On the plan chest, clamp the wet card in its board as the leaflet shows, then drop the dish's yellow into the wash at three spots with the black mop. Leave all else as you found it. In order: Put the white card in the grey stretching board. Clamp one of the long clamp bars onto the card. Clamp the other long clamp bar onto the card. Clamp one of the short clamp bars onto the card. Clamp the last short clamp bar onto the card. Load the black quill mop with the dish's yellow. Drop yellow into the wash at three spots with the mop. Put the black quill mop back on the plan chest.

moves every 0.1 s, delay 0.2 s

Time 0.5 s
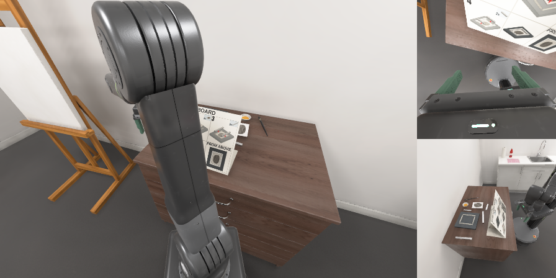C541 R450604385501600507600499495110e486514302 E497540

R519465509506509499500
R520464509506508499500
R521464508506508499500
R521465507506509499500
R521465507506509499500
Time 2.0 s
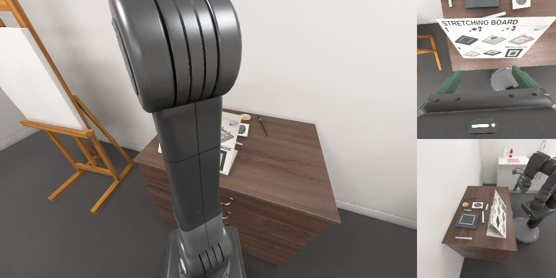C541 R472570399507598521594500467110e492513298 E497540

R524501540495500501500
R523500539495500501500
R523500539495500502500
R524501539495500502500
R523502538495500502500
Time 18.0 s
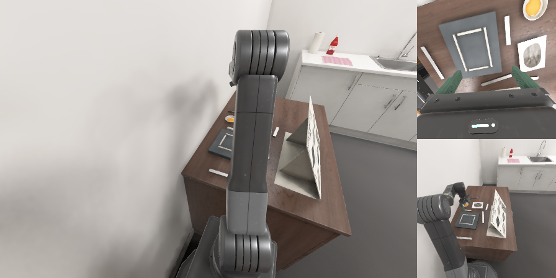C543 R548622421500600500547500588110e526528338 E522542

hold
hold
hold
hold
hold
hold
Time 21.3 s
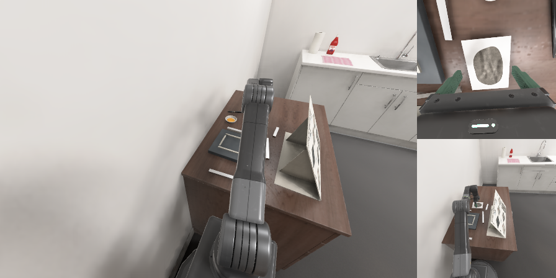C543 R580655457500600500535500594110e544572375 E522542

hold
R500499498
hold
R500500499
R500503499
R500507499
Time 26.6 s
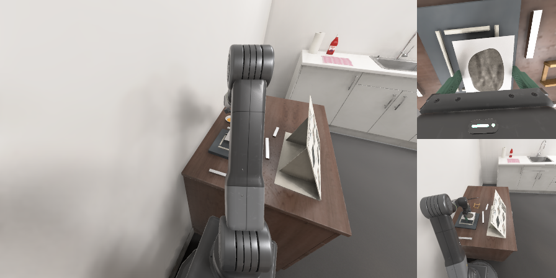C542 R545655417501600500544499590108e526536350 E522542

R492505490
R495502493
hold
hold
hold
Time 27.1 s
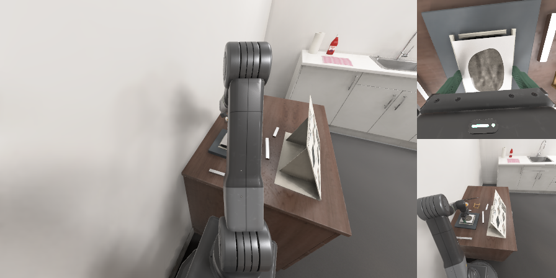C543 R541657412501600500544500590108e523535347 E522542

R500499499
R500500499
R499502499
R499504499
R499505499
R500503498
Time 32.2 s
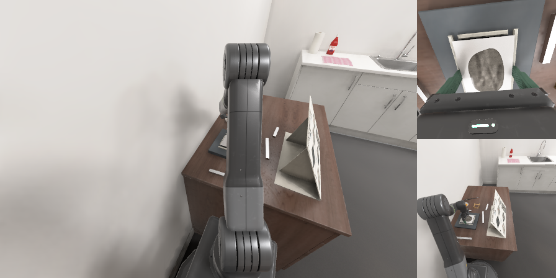C543 R540659412501600500544500590107e523535348 E522542

hold
hold
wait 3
R499493497
R498487495
R498483494501499501500
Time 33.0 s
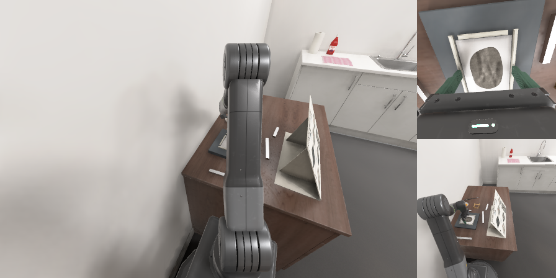C543 R540658412501600500544500590110e523535348 E522542

R498484492501499501494
R494491479500499500500
R488498466500499500500
R486500458500498500500
R486501456500498500494
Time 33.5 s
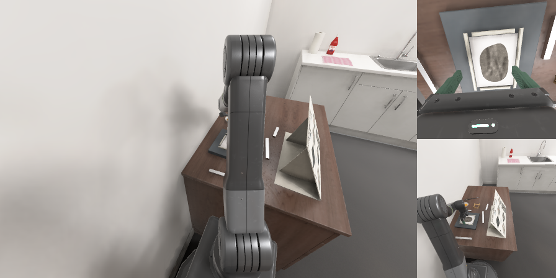C543 R537653403500600501543499590104e522529339 E522542

R486502457
R485501458499499500494
R485500458499498501500
R485501458500498501494
R488505465500499500500
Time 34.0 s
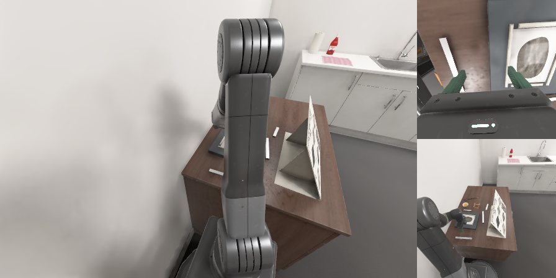C542 R529653381500600500540500592092e518521326 E522542

R491508472500499500494
R493511476499498500500
R493512476499498500494
R495513484
R498512493500500500494
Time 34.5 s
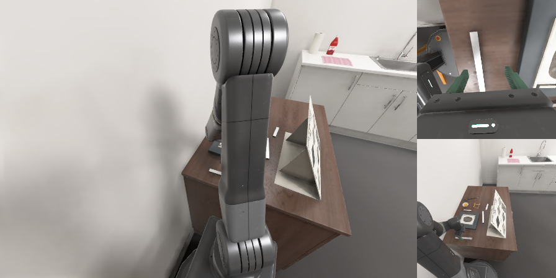C542 R523658366500600500537500593074e515519321 E522542

R500508498
R500503499500500501494
hold
R500499499500500500494
hold
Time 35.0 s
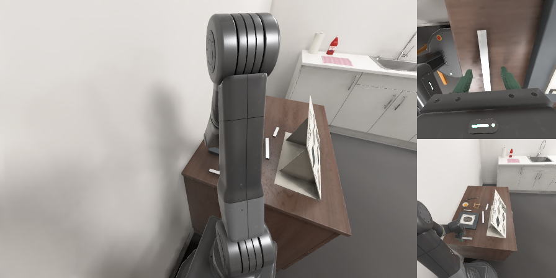C542 R523662364500600500537500593062e514520323 E522542

R500499499500500500494
hold
R501500500501500500494
hold
R501500499500500500494
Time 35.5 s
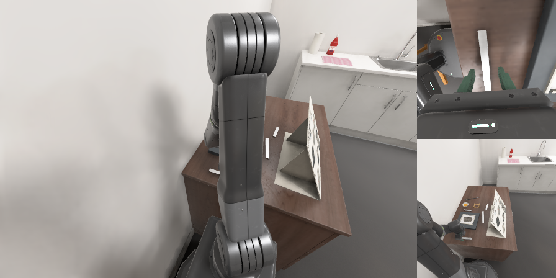C542 R523662364500600500537500593044e514520323 E522542

hold
R500500499500500500494
R499505499
R499510498
R500512498
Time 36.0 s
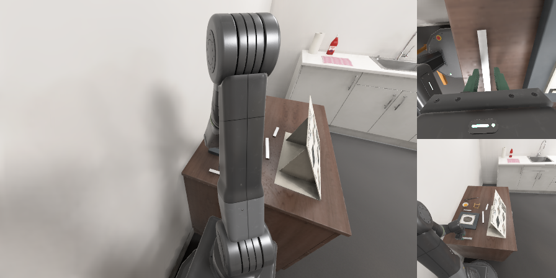C542 R523662364500600501537500593032e514520323 E522542

R500510499
R500505499
R500501499
hold
hold
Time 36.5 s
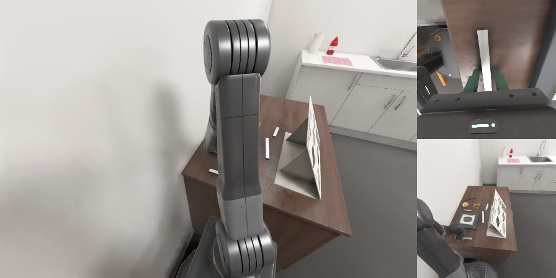C542 R522667363500600500537500593032e513523328 E522542

hold
hold
R500500500
hold
hold
hold
R501500499500500500468
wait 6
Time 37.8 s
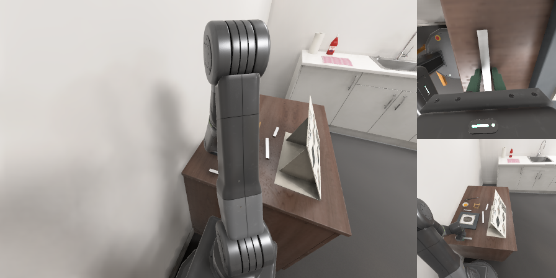C542 R522667364500600500537500593016e513523329 E522542

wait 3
R501492501
R502484503
R502480504
R502480507
R505480519500501500500
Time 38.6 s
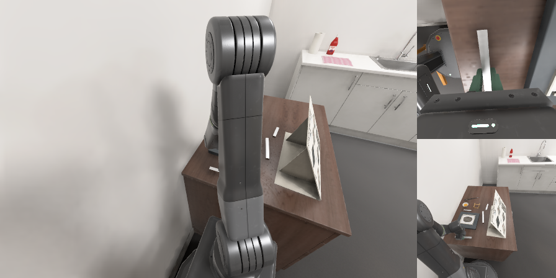C542 R523662365500600500537500593016e514521324 E522542

R509481532499503500500
R511489537499503500500
R511497536500502500500
R511501534501502500500
R512500534501503500500
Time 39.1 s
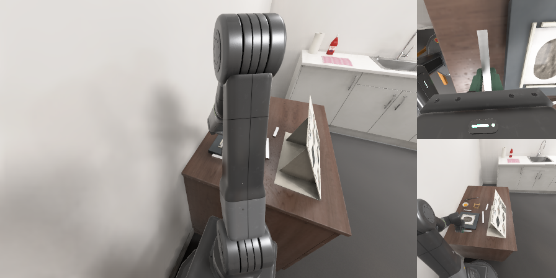C542 R527655378500600499540501592016e517521324 E522542

R512499534
R510499532500502499500
R507502522
R505505511
R504505506
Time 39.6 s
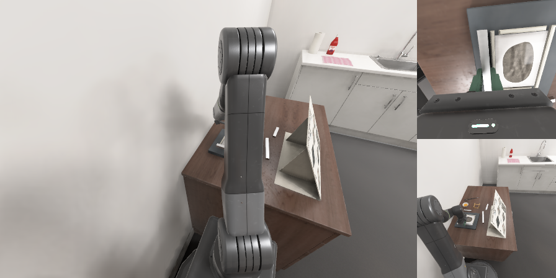C543 R533655397500600499544501590016e520527337 E522542

R503504505
R501502503
hold
R500499499
hold
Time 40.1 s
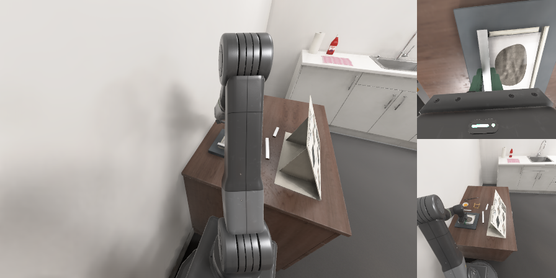C543 R534657400500600500544500590016e520529340 E522542

hold
R500500498
R499501498
R499501498
R499502498
R500502498
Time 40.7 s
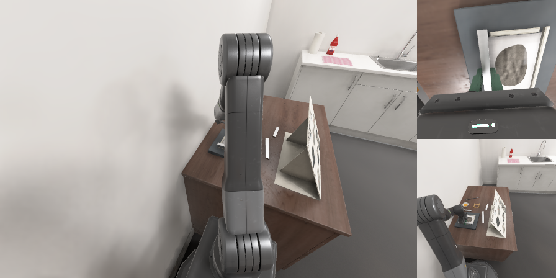C543 R534658399500600500544500590016e520529340 E522542

R500502499
R501501499
R501502499
R501502499
R500502499
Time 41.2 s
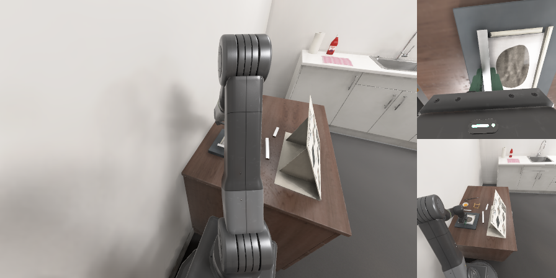C542 R534660399500600500544500590016e520530341 E522542

R500501499
R500501499
hold
hold
R500501499500500500500
hold
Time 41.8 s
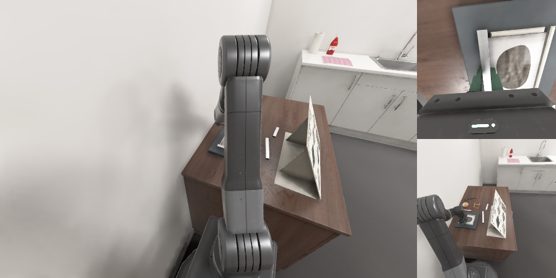C542 R534660399500600500544500590016e520530342 E522542

R500502500
hold
R500503500
hold
hold
R500501500
R500500500
R500499500
hold
R500498500
hold
R500497500
hold
hold
hold
hold
R500498500500500500515
R500499500500500500511
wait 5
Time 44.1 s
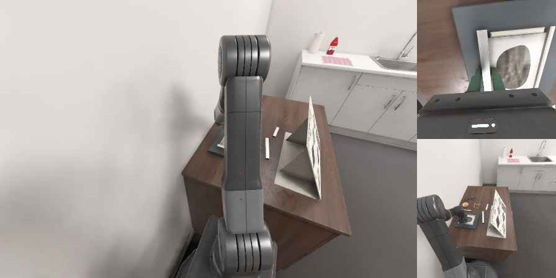C542 R534660399500600500544500590027e520531342 E522542

hold
hold
R500499498
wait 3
R501485497
R503474497501501500500
R511479499501508500500
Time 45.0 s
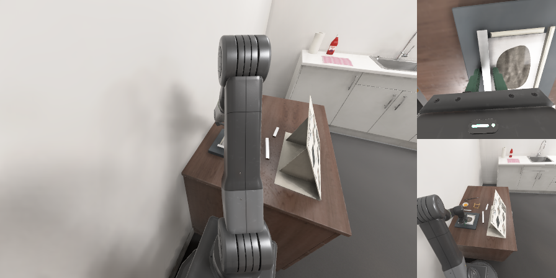C543 R534658399500600499544500590027e520529340 E522542

R519492503500515500505
R523499505500519500500
R524499505500519500503
R524499503500519500500
R523499503500519500500
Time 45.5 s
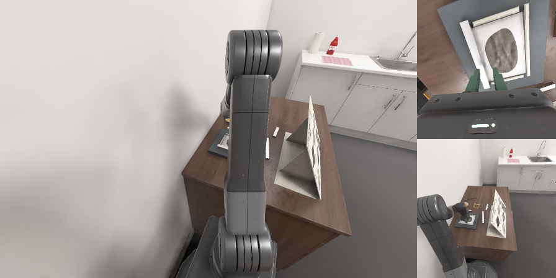C543 R543653401500600500565500576032e525528338 E522542

R523499504500519500500
R523499504500519500500
R524499504500519500500
R525500504500519500503
R526500504500518500500
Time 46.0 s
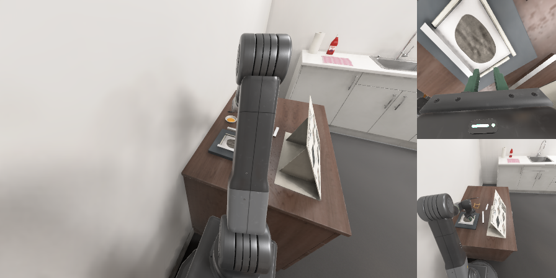C543 R555653403500600500588500548030e531530341 E522542

R525499504500518500500
R524498504501519499500
R523499504501519499500
R523499504500519500500
R523500504500519500503
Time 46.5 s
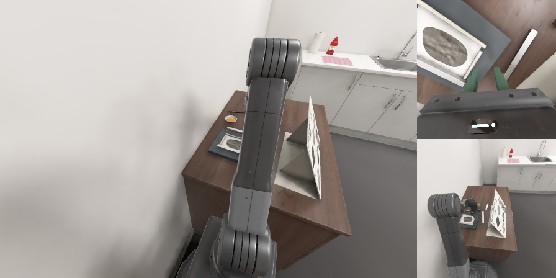C543 R569653406500600501599500515033e537533343 E522542

R523499504500518500500
R523500503500518500500
R520507503500514500500
R516515502500509500500
R514520502500507500500
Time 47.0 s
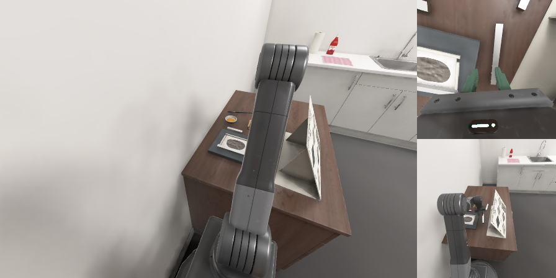C542 R581654408500600500598500482036e544536346 E522542

R513519502501506499500
R508511501501504499500
R502503500
R500499499500500500500
hold
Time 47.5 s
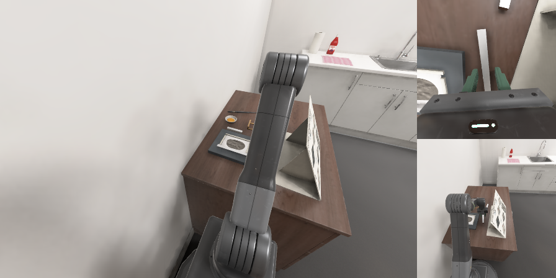C543 R586662409500600500596500473036e548541350 E522542

R500500499
R499505500
R498510501499500500500
R498512501
R499511500
R499506499
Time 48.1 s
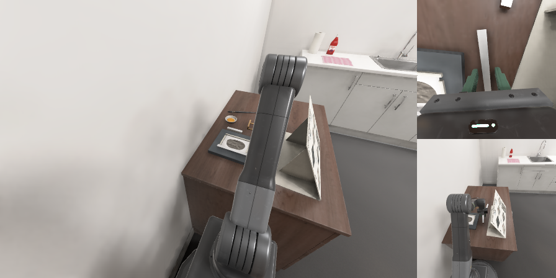C543 R586665409500600499596500474036e548543353 E522542

hold
hold
hold
hold
R500499499500500500464
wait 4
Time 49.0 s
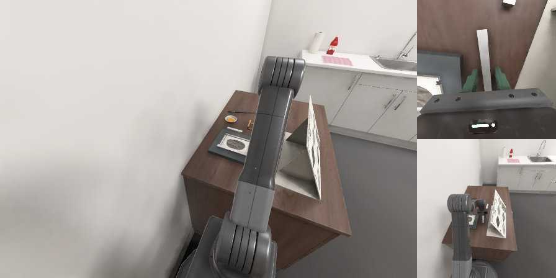C543 R586667409500600499596500474036e548544354 E522542

hold
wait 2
R500488499
R499476500501499500500
R495470502501495500500
R490473503500491500500
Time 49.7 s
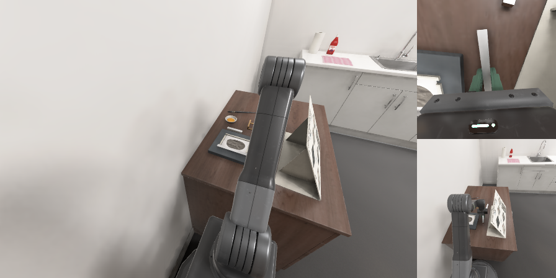C543 R586665409500600499596500474016e548543353 E522542

R485482505500486500500
R483493506500483500500
R483499506500482500500
R483500507500482500500
R484499506501483500500
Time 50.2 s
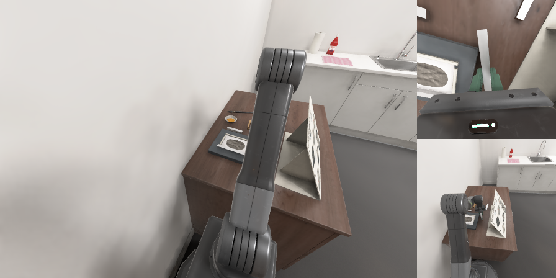C543 R580655412500600500600500493016e544538349 E522542

R484499505501483500500
R483499505500482500500
R482500506500482500500
R482500506500482500500
R483499506500482500500
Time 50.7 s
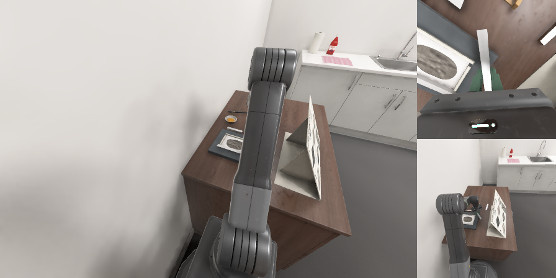C543 R571655415500600500597500526016e539538350 E522542

R482499506500482500500
R482499506500482500500
R482499506500482500500
R483499506500483501500
R483499506500483501500
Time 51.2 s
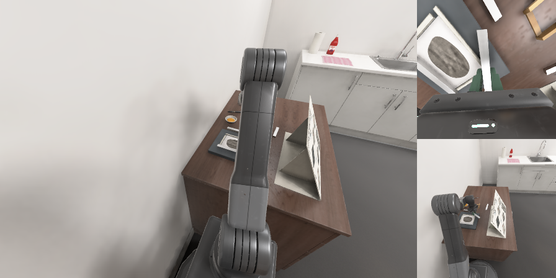C543 R561655419500600500580500560016e533539352 E522542

R484499506501482500500
R483499507501482500500
R483499506500483500500
R486502505500487500500
R490504503500492500500
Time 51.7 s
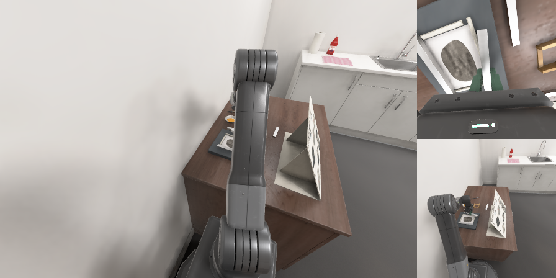C543 R552655424500600500557500582016e529540353 E522542

R493505502500494500500
R493504501500495500500
R495502500500497500500
hold
hold
